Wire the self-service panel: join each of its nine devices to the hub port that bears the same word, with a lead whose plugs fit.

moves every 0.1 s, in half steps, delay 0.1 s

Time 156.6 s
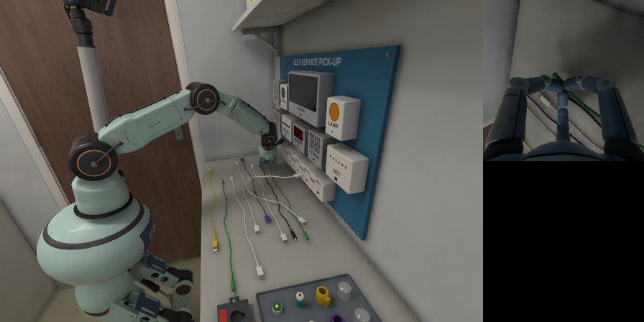C525 R519627518497583556503556417003t500492630i509504633m490504633e460524445

R474488498496524504500i490496493m510496493
R472486496494532504500
R476486492496534502500
R482488486496534502500
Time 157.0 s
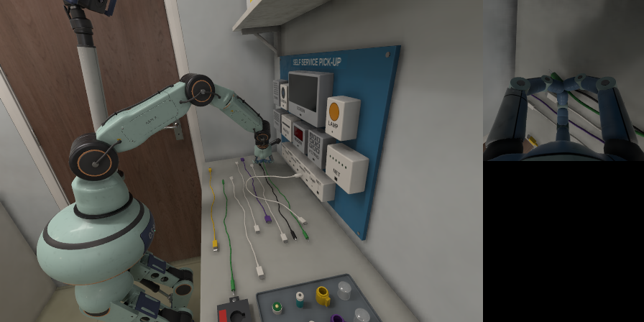C525 R513624518506584554485554417001t500493630i508503633m491503632e455514445

R486490484496532502500
R490490482498534502500
R494490478498534500500
R494490474498534500500
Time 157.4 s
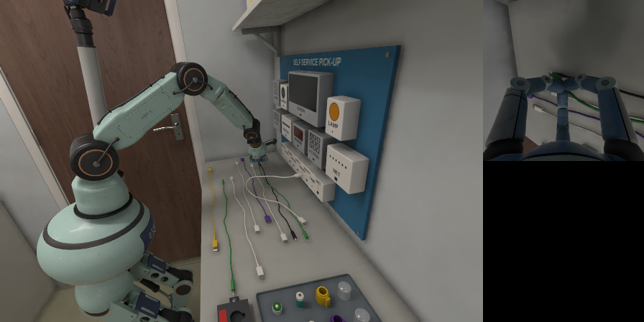C525 R511622514517585550466552422001t500493630i508503633m491503632e451508445

R496490472500534500500
R498490472500534498500t500503498
R502490470500534496500
R506488468500530494500
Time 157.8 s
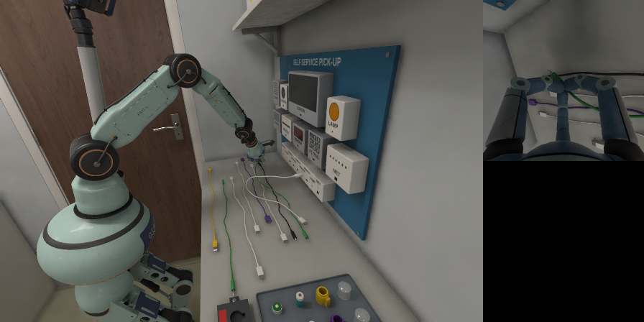C525 R511619508531585543445553435001t500493630i508503633m491503632e447500443

R518488468498524488500
R528486470496518482500
R522486468498522486500
R512486466502528490500
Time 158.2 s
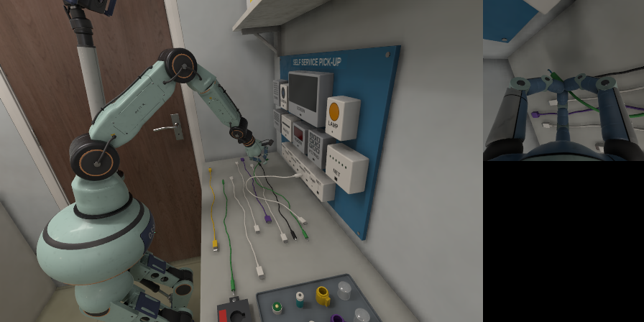C525 R516616501546582535440558445001t500493630i508503633m491503632e445497442

R506484464504530490500
R504484464504530490500
R504482464506530492500
R506480462506530492500
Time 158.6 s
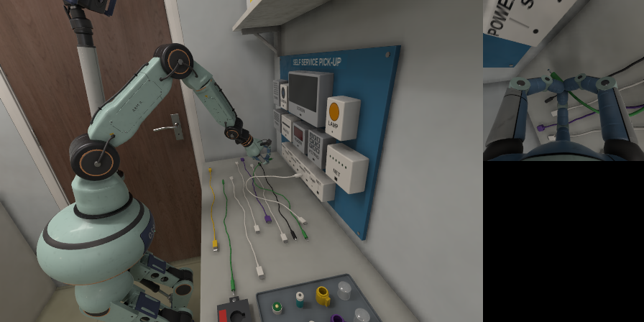C525 R518612492559577526433564462001t500493630i508503633m491503632e442494441

R506480460506530490500
R506480462506530490500
R512486466506530492500
R520492470506528496500
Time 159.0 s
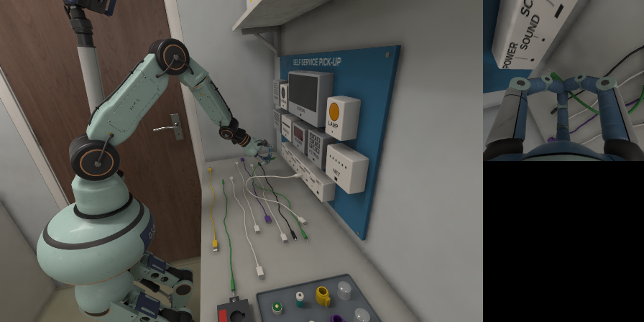C525 R520608485567572517431569479001t500493630i508503633m491503632e441492440

R532496484504520498500
R538500496500510500500
R526500502
hold
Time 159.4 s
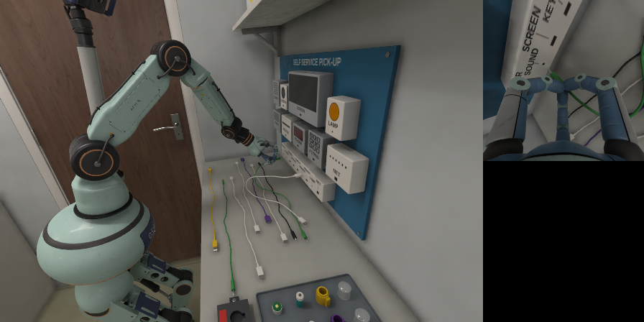C525 R527607481570570508430571491001t500493630i508503633m491503632e443494440

hold
hold
R506498500
R510496498
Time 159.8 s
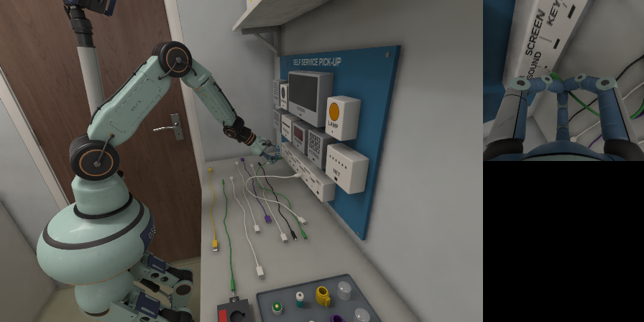C525 R528606481571570508430571491001t500493630i508503633m491503632e443494440

R510496498
R506498500
R506500500
R506500500
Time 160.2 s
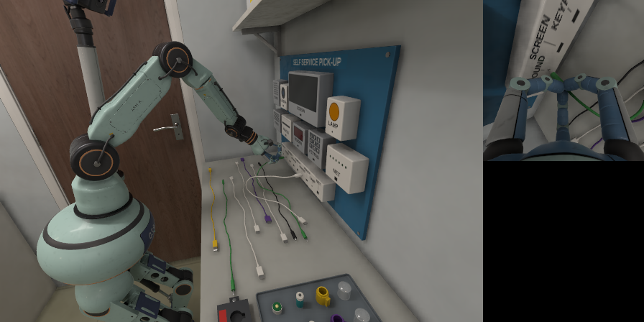C525 R529606481570570508430571491001t500493630i508503633m491504632e443494440

hold
R508500502
R510500502
hold
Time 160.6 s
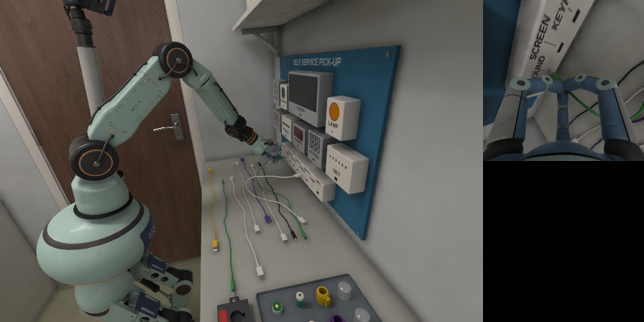C525 R529606481570571508430571491001t500493629i508504633m491504632e443494440

R510500500
hold
R510498500
hold
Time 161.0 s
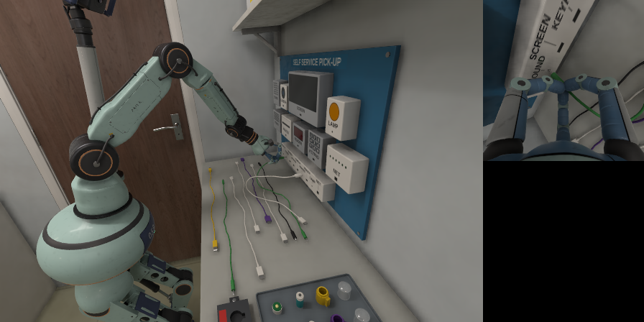C525 R530606481570571508430571491001t500494629i508504632m491504632e443494440

hold
R506500500
R502500500t500502499
R500504500
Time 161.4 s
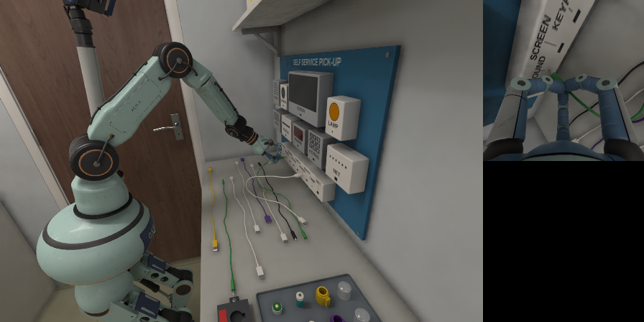C525 R530606481570571508430571491001t500494629i508504632m491504632e443494440

R498506502
R500506502
hold
R500500500
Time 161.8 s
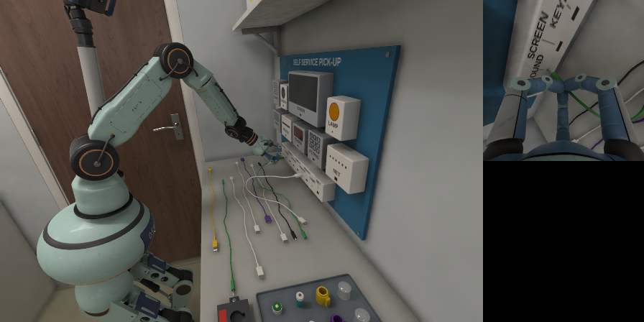C525 R529607481571570508430571491001t500493630i508504633m491504632e444495441

Rm510496493
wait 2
R500500502
hold
R500500502
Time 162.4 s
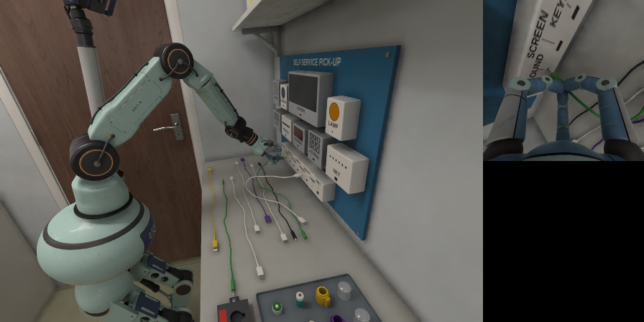C525 R529607481571570508430571491001t500493630i508503633m491504632e444495441

R504500502
R506500502
R506500500
R508500500
